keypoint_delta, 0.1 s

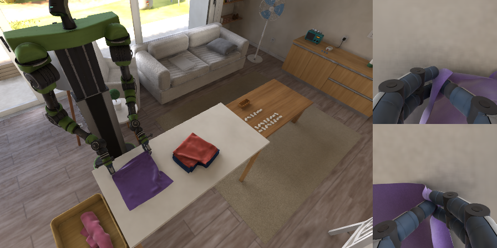R -462 1320 683, 15 97 -20, -57 25 78, 0, tips 0 -8 146, 12 2 147, -12 3 148. L -228 1321 868, 28 90 -34, 62 -43 -65, 0, tips 0 6 146, 12 -4 148, -12 -3 147. Base. Camera 2140, 4 75 66, 100 -5 0

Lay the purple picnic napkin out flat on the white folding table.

R494510507496501504496500504t500517492i500487494m500486493 L490511507507498501507498500t500483492i500516492m500513494 B500500500
